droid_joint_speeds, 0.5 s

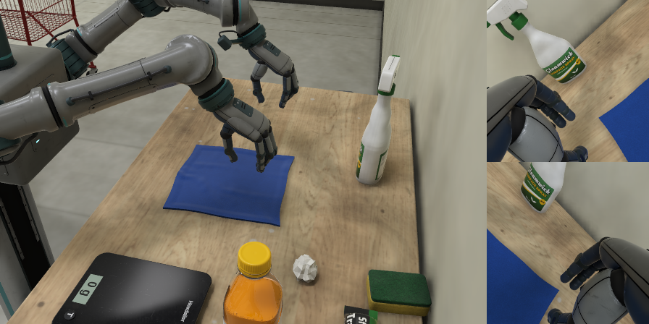R joints 126 32 70 76 76 82 -168, 648 -118 1016, -6 0 -100, 99 12 -6, 35, tips 15 21 122, 21 72 123, 4 72 123, -12 74 120, -28 76 107. L joints 130 27 63 73 -53 -80 61, 654 109 1024, -5 1 -100, -100 6 5, 35, tips 16 -22 122, 21 -72 123, 4 -72 123, -12 -74 120, -28 -76 107. Torso joints 661. Camera 805 -831 1529, -18 79 -58, 97 23 0

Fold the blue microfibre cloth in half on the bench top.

[-0.37, -0.19, -0.02, -0.36, 0.00, -0.30, -0.01, 0.62, -0.001, 0.004, -0.002, 0.000, 0.000, 0.000, 0.000, 0.000, 0.000, 0.000, 0.000, 0.000, 0.000, -0.001, 0.002, -0.40, -0.28, 0.02, -0.33, -0.21, 0.28, -0.12, 0.61, 0.000, 0.000, 0.000, 0.000, 0.000, 0.000, 0.000, 0.000, 0.000, 0.000, 0.000, 0.000, 0.002, 0.003, 0.000, 0.001]
